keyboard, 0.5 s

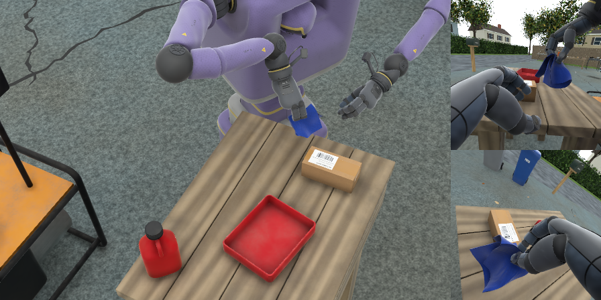R 125 1152 1124, 14 99 6, 21 3 -98, 2, tips 26 29 106, 26 47 106, 7 47 106. L 269 1221 1205, -79 60 -10, 12 30 95, 41, tips 17 -13 105, 26 -70 106, 7 -70 106. Camera 2112, -5 75 66, 100 6 0

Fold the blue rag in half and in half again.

R> a50 f1 s41 i7 q6 l9 x2 L> a45 r16 s23 i7 q13 j22 x1 thumb 0 9 1 index 0 -6 1 middle 0 -2 0
